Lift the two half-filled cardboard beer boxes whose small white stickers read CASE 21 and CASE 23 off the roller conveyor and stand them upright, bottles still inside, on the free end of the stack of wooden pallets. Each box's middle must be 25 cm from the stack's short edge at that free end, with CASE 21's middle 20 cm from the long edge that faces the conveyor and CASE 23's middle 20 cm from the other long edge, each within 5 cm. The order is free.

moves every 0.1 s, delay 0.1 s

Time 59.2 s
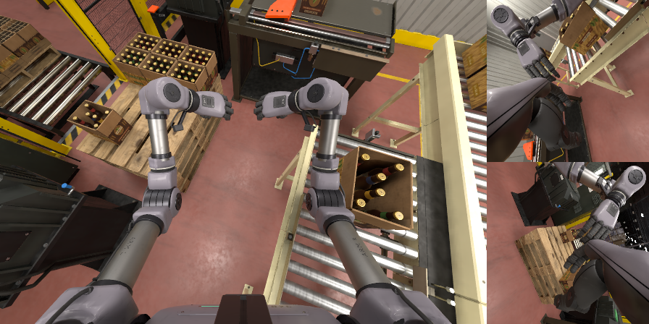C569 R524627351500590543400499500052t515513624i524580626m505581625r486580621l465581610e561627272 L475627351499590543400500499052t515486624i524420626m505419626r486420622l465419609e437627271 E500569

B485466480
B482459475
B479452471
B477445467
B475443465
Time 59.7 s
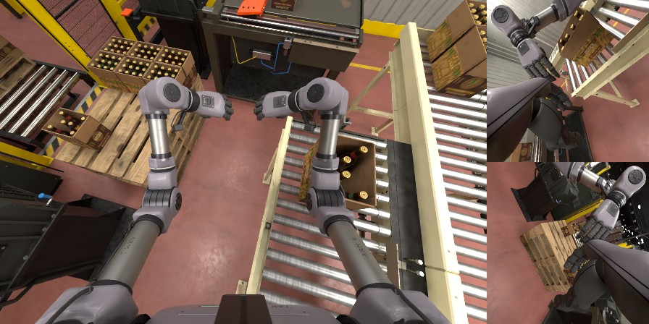C569 R525627351500590543400500500052t515513624i524580626m505581625r486580621l465581610e558627273 L476627351500591542400500499052t515486624i524420626m505420626r486420622l465419609e434627272 E500569

L499499500501500500500 B473439463
B473439463
B474440465
B475442465
B476445467
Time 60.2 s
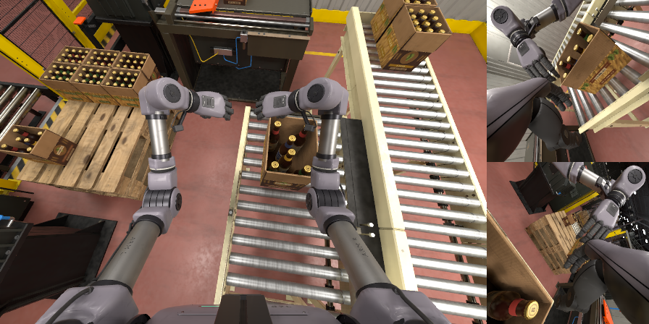C569 R524627351499590543400499500052t515513624i524580626m505581625r486580621l465581610e558627273 L475627351499590543400500499052t515486624i524420626m505420626r486420622l465419609e434627272 E500569

B479451470
B481457474
B484464478
B488471483
L499500501 B492480488
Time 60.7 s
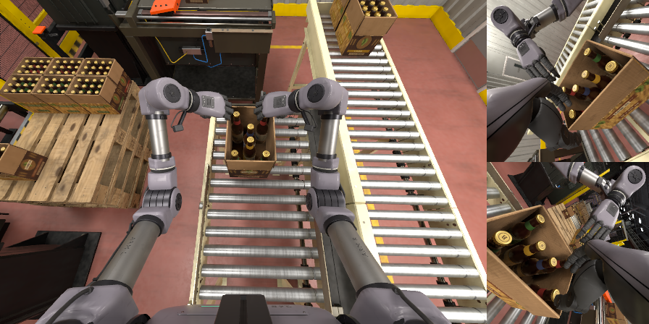C569 R525627351500590543400499500052t515513624i524580626m505581625r486580621l465581610e560627272 L475627351499590543400500499052t515486624i524420626m505420626r486420622l465419609e436627271 E500569

B496491494
hold
hold
hold
hold
